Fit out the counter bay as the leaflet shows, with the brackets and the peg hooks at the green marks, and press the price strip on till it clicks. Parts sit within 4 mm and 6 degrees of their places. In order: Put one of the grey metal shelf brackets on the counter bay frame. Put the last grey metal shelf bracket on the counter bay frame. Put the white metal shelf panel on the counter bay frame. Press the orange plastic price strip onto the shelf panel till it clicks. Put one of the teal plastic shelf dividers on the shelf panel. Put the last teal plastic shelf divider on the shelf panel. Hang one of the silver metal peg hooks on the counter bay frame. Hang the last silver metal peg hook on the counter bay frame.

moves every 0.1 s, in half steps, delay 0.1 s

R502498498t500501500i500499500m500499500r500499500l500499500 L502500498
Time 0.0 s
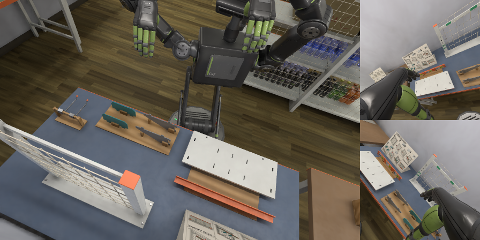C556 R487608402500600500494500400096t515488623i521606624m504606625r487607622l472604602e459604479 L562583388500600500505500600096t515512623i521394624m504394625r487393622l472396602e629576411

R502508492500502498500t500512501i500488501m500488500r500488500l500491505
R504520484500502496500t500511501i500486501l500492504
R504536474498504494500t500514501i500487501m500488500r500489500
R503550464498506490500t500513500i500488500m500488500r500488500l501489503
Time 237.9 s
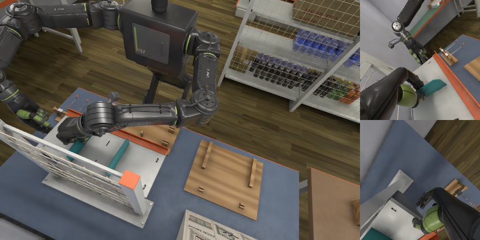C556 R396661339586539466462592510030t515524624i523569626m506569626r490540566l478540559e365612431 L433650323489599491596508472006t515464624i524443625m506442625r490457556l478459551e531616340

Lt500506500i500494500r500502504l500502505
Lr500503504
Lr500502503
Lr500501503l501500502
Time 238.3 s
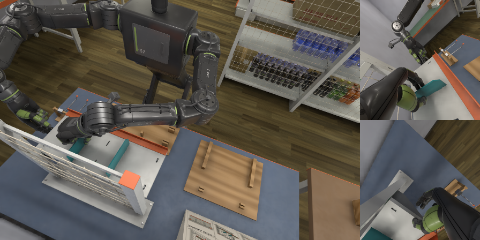C556 R396661340586539466462592510030t515524624i523569626m506569626r490540566l478540559e365612431 L433650323489599491596508472021t515471624i524435626m506435625r490460561l478461556e531616340

Lr500500502
Lr500500502
Ll500500502
Lr500499501
Lr500499501
L504494502
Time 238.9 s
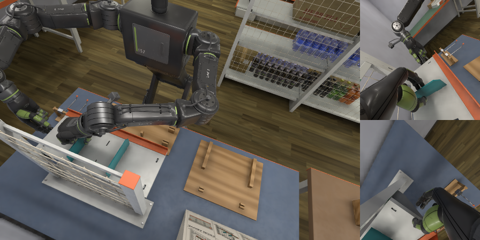C556 R396661340586539466462592510030t515524624i523569626m506569626r490540566l478540559e365612431 L433650323489599491596508472022t515471624i524435626m506435625r490460565l479461559e531616340

L504490502
L502482502
L502476504
L502472504
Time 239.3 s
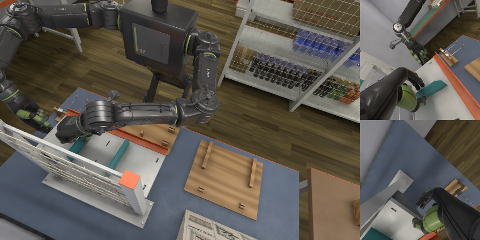C556 R396661339586539466462592510030t515524624i523569626m506569626r490540566l478540559e365612431 L433648323489599492596508472022t515471624i524435626m506435625r490460566l479461559e531615340

L502472502
L502474500
L502476500
L502480502
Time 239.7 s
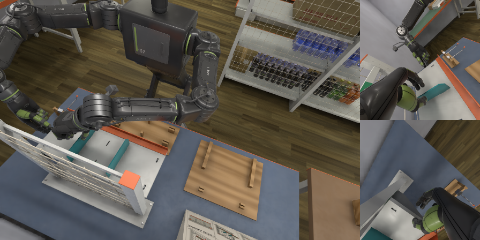C556 R396661340586539466462592510030t515524624i523569626m506569626r490540566l478540559e365612431 L433642324489599491596508472022t515471624i524435626m506435625r490460566l479461559e530613340

L502486504
hold
L504496502
hold
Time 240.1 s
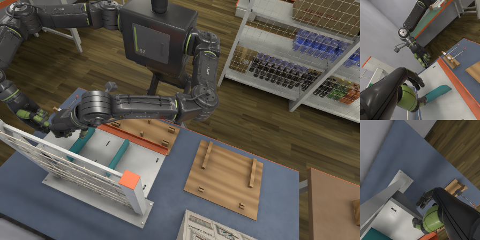C556 R396661340586539466462592510030t515524624i523569626m506569626r490540566l478540559e365612431 L433640324489599491596508472022t515471624i524435626m506435625r490460566l479461559e530611340

hold
L518488502498498504500
L534478503496494510500
L554466503494490514500
L568458505492488518500e588494499
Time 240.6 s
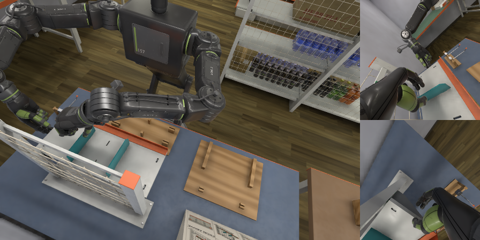C556 R396661339586539466463592510030t515524624i523569626m506569626r490540566l478540559e365612431 L439636324484598488596513475022t515471624i524435626m506435625r490460566l479461559e540611340

L580454505490484522500e608494508
L588456503490484524500
L590468501490484524500
L590478497490482526500
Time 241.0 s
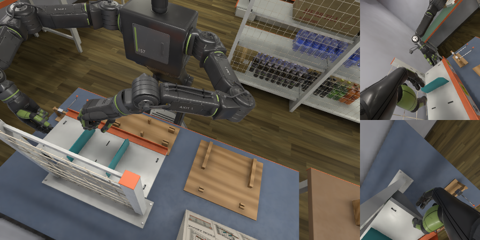C556 R396661340586539466462592510030t515524624i523569626m506569626r490540566l478540559e365612431 L454628324471593479595526484022t515471624i524435626m506435625r490460566l479461559e558611341

L588490495490482526500
L586496493490484524500
L584498493490484524500
L582498493490484524500e589512565
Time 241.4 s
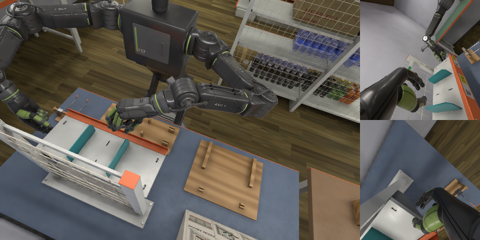C556 R396661339586539466462592510030t515524624i523569626m506569626r490540566l478540559e365612431 L473625322457584466590543494022t515472624i524435626m506435625r490460566l479461559e582616351

L582498495488484524500
L584498495488482524500
L586498495490482524500
L582496495490484524500
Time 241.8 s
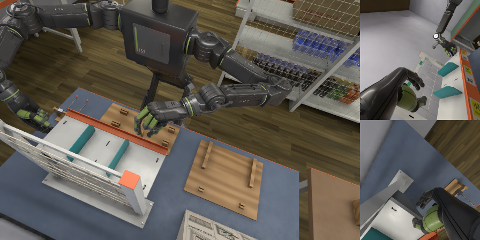C556 R396661339586539466462592510030t515524624i523569626m506569626r490540566l478540559e365612431 L493625320447570451579561501022t515472624i524435626m506435625r490460566l479461559e606618372

L560496495492488518500
L536498497496492512500
L524498498496494508500
L522496500496496508500
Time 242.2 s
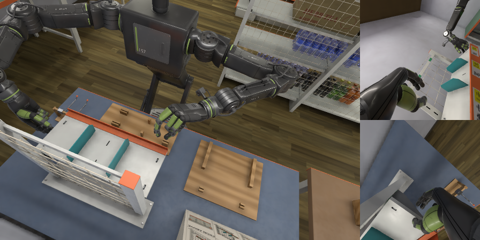C556 R396661339586539466462592510030t515524624i523569626m506569626r490540566l478540559e365612431 L503624318444561444572569504022t515472624i524435626m506435625r490460566l479461559e612616383

L524496502496496508500
L526496500496494508500
L524496498496496506500
L520498496498498506500
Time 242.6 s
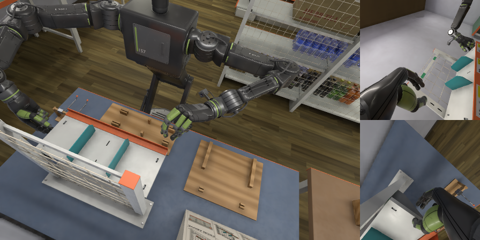C556 R396661339586539466462592510030t515524624i523569626m506569626r490540566l478540559e365612431 L508623318444557440568573505022t515472624i524435626m506435625r490460566l479461559e614615387

Re500492498 L518500496498498506500e506508514
L520494498496496504500e508486514
L516496498496498506500e504496514
Re498506498 L516506498498498508500e504528516
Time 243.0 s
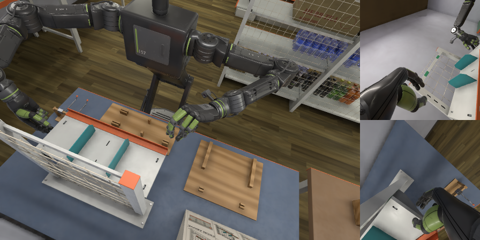C556 R396660339586539466462592510030t515524624i523569626m506569626r490540566l478540559e365611431 L511623317444555438566575506022t515472624i524435626m506435625r490460566l479461559e616617390

L520502498496498508500e504540518
L520504500496496510500
L526502500496496510500
L530500500496496510500
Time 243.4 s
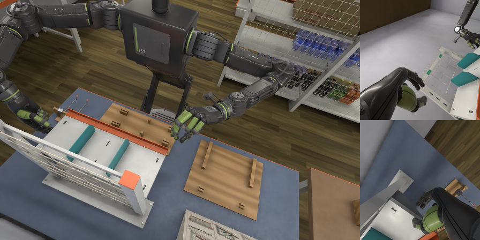C556 R396661339586539466462592510030t515524624i523569626m506569626r490540566l478540559e365612431 L516623316442550435562579506022t515472624i524435626m506435625r490460566l479461559e617624395

L520500500498496506500
L506498502
L500498502
hold
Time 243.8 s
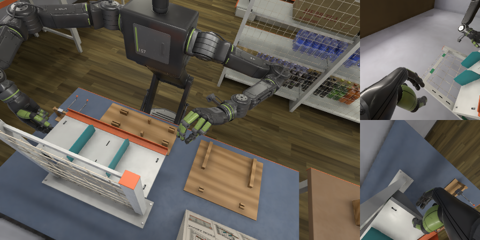C556 R396661339586539466462592510030t515524624i523569626m506569626r490540566l478540559e365612431 L518623316442548434559580506022t515472624i524435626m506435625r490460566l479461559e617628397

hold
hold
L500496504
L498496504
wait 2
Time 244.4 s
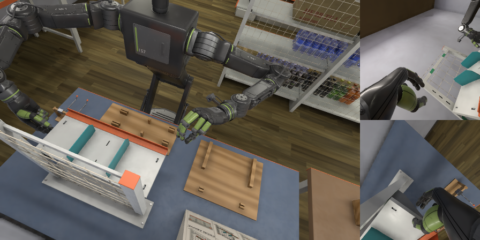C556 R396661339586539466462592510030t515524624i523569626m506569626r490540566l478540559e365612431 L518623316442548434560580506022t515472624i524435626m506435625r490460566l479461559e617628397

hold
R490498514t500501500i500498500m500499500
R478498528t501508499i500494499m500496499r500501499l501500499
R465502543t500504500i500496500m500496500r500501500l501500500
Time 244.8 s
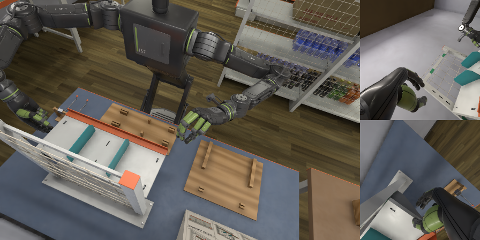C556 R394661342586539466462592510027t515526624i523567626m506568625r490540566l478540559e364612433 L518623316442548434559580506022t515472624i524435626m506435625r490460566l479461559e617628397

R457506555t500508499i500495499m500496499r500500499
R453510569500502502500t499500500i501500500m500499500r500500501
R453514577t500506499i500497499m500497499r500500499
R461522585502504504500t500497500i500502500m501500500r500500501
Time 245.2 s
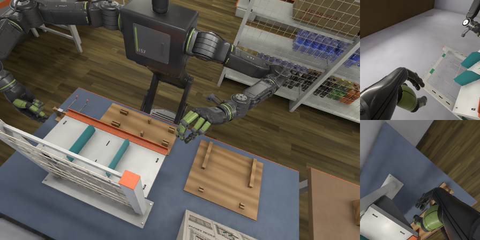C556 R384664356585540465461592510018t515531624i524563625m506564625r490540566l479540559e361614447 L518623316442548434559580506022t515472624i524435626m506435625r490460566l479461559e617628397

R471530588502506508500t500498501
R477530586502508508500m500501501
R479528584502508508500
R479528584504506508500
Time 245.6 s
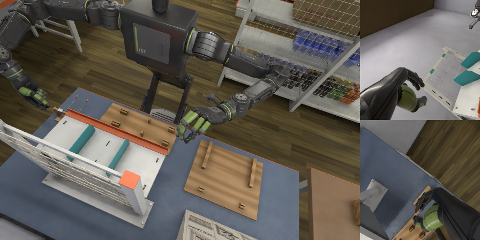C556 R378670374580545460457589514021t515529625i524565625m506565625r490540566l479540559e360616466 L518623316442548434560580506022t515472624i524435626m506435625r490460566l479461559e617628397

R479532580504506506500
R487542572502506506500
R497552560500504506500
R511562538
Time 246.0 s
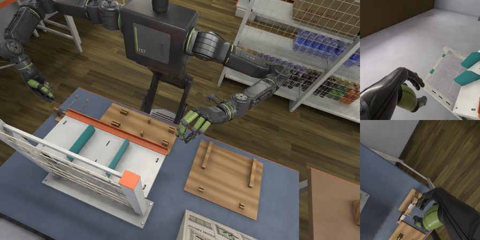C556 R375680390576549458453587517021t515529625i524565625m506565626r490540566l479540559e363617480 L518623316442548434560580506022t515472624i524435626m506435625r490460566l479461559e617628397

R522566518502502500500
R522554506
R514538504
R506520502
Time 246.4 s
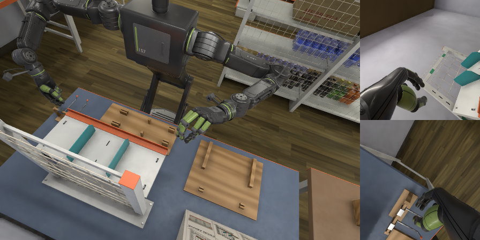C556 R379692393576549458454587518021t515529625i524565625m506565626r490540566l479540559e363618480 L518623316442548434560580506022t515472624i524435626m506435625r490460566l479461559e617628397

R502506502
hold
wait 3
R500498498
hold
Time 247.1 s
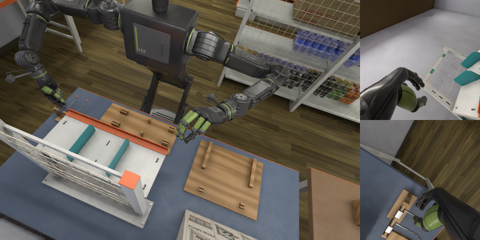C556 R379693393576549458454587518021t515529625i524565625m506565626r490540566l479540559e363618480 L518623316442548434560580506022t515472624i524435626m506435625r490460566l479461559e617628397

hold
hold
R502500498
R504502496
R506502496
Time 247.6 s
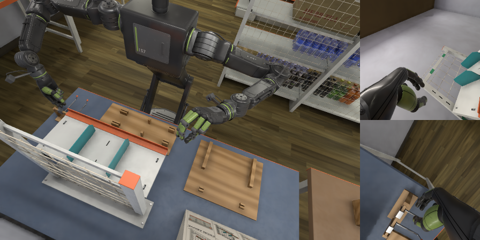C556 R379693392576549458454587518021t515529625i524565625m506565626r490540566l479540559e362618479 L518623316442548434560580506022t515472624i524435626m506435625r490460566l479461559e617628397

R508504496
R510506496
R510504496498498502500
R510502496
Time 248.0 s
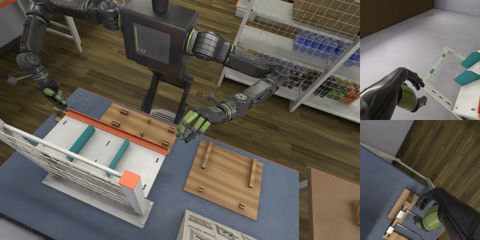C556 R381695391576550458453587517021t515529625i524565625m506565626r490540566l479540559e362619478 L518623316442548434560580506022t515472624i524435626m506435625r490460566l479461559e617628397

R510504496
R510504496
R510504494
R510504494
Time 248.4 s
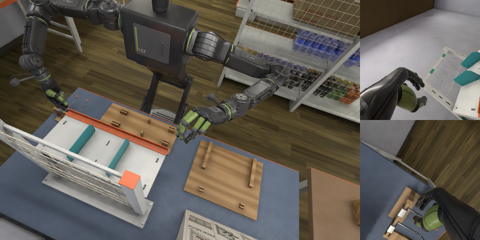C556 R383696390576550458453586517021t515529625i524565625m506565626r490540566l479540559e362619477 L518623316442548434560580506022t515472624i524435626m506435625r490460566l479461559e617628397

R508504496
R506502498
R504502498
hold
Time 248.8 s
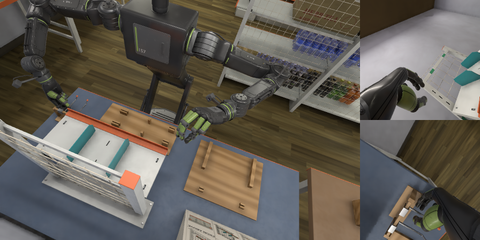C556 R385697389576550458453586517021t515529625i524565625m506565626r490540566l479540559e362619476 L518623316442548434560580506022t515472624i524435626m506435625r490460566l479461559e617628397

hold
Rt500503500i500499500m500497500
Rt500506500i500496500m500494500
Rt500506500
Rt500505500i500496500m500494500
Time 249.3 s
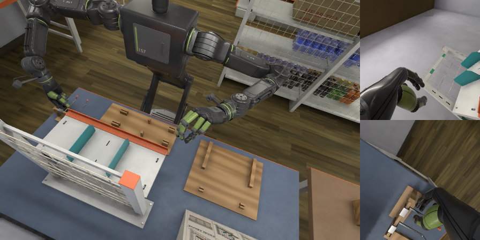C556 R385697389576550458453586517014t515533625i524563625m506561626r490540566l479540559e362619475 L518623316442548434560580506022t515472624i524435626m506435625r490460566l479461559e617628397

Rt500505500i500496500m500494500
Rt500505500i500496500m500494500
Rt500502499i500495500m500494499
Rt500500499i500495500m500498499
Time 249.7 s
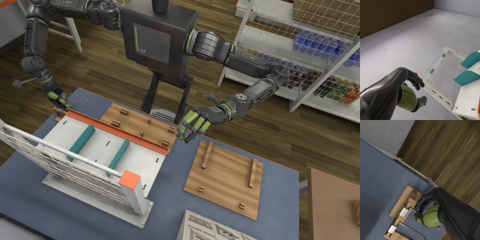C556 R385697389576550458453586517004t515537625i524558625m506554626r490540566l479540559e362619475 L518623316442548434560580506022t515472624i524435626m506435625r490460566l479461559e617628397

Ri500495500m500499499
Ri500495500
Rt500505499i500499499m500497499r500500499
Rt501511497i499498498m500495498r500500497l500500498
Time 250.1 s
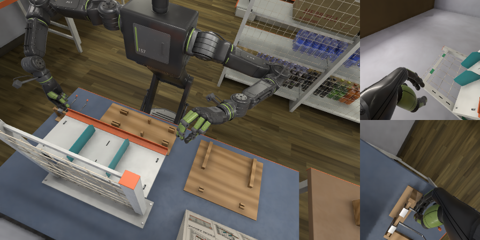C556 R385697389576550458453586517003t515536624i524553626m506553625r490540566l479540559e362619476 L518623316442548434560580506022t515472624i524435626m506435625r490460566l479461559e617628397

Rt502516495i498495497m499493497
Rr500500497l500500497
Rm499493496r500500497
Ri499494498l501500498
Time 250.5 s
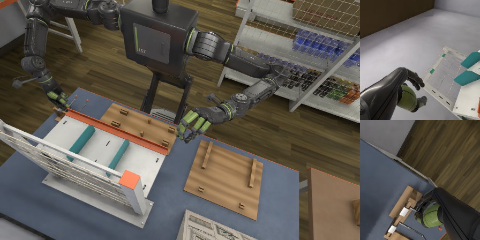C556 R385697389576550458453586517000t515539624i523554625m506552625r490540562l479540556e362619476 L518623316442548434560580506022t515472624i524435626m506435625r490460566l479461559e617628397

Rr500500497l501501498
hold
R500496500t501513495m500494497r500500497l500500498
R498494502
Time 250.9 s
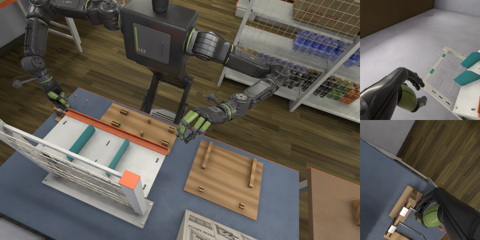C556 R385697389576550458453586517000t515539624i524554625m506552625r491540560l479540554e362619476 L518623316442548434560580506022t515472624i524435626m506435625r490460566l479461559e617628397

R498492502t501512496i498493498r499501497l500500498
R500490500i499496498
R502490500l500501498
R502492500t500506498i499497499m500497499r500501499
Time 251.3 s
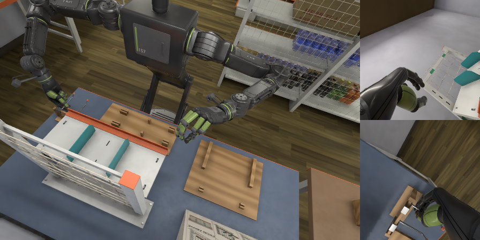C556 R384695389576550458453586517000t516544623i523552624m506550624r490541557l479541552e362619476 L518623316442548434560580506022t515472624i524435626m506435625r490460566l479461559e617628397

R502494500t500504498i499497499r500502499l500501499
R502492500
Rt500505498
hold
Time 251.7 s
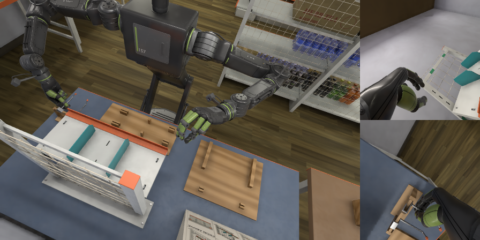C556 R385694389576550458453586517000t516543623i523552624m506550624r490542556l478542551e362619477 L518623316442548434560580506022t515472624i524435626m506435625r490460566l479461559e617628397

hold
hold
R500500500500498500500t500500499i500502500m500503500r500499502l500499501
Rt500491501i501509501m500511501r500498506l501498505
R502502502502498500500t499487502i501512501m500514501
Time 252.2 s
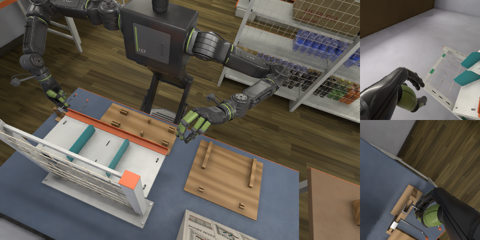C556 R385694389576550458453586517000t516543623i523553624m506550624r490542556l478541551e362619476 L518623316442548434560580506022t515472624i524435626m506435625r490460566l479461559e617628397

R502502502502496498500t499488502m500512501l501499507
R500502500502496498500r500500502
R498502500502496500500r500500502e496496488
R500502500502496500500r500500502e496494490
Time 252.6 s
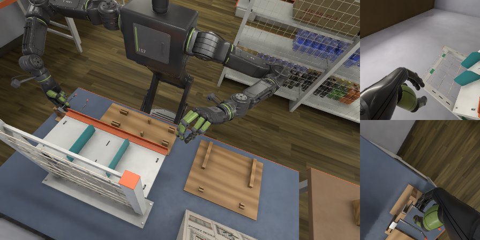C556 R385695389578550461453587517020t515530624i524564625m506565625r490540563l479539559e361619475 L518623316442548434560580506022t515472624i524435626m506435625r490460566l479461559e617627397

R500500500502496498500r500500502
R500502502r500500502
R500500502502498500500r500500502
hold
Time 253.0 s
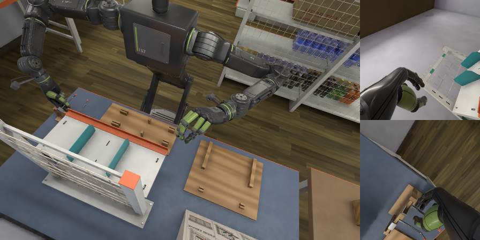C556 R385696390579550463453587517021t515529624i524565625m506565625r490540565l479539560e361619473 L518623316442548434559580506022t515472624i524435626m506435625r490460566l479461559e617628397

hold
R502500500
hold
hold
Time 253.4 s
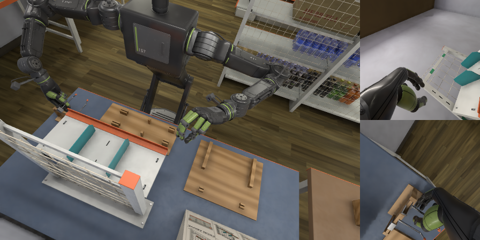C556 R385696390579550464453587517021t515529624i524565625m506565625r490540566l479539560e361619473 L518623316442548434560580506022t515472624i524435626m506435625r490460566l479461559e617628397

R500498500502500504500
R500496500504500508500
R500494500504500512500
R500492502506500514500
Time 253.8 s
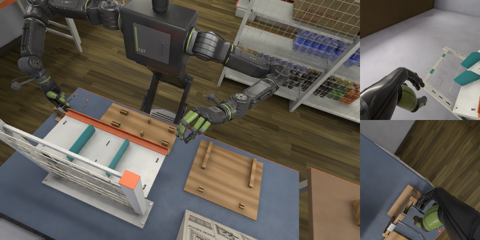C556 R385696390576555465448584519021t515529624i524565626m506565625r490540566l479539560e361618473 L518623316442548434560580506022t515472624i524435626m506435625r490460566l479461559e617627397

R498492502508500518500
R498492502508502520500
R498492500508502522500
R500492500508502522500
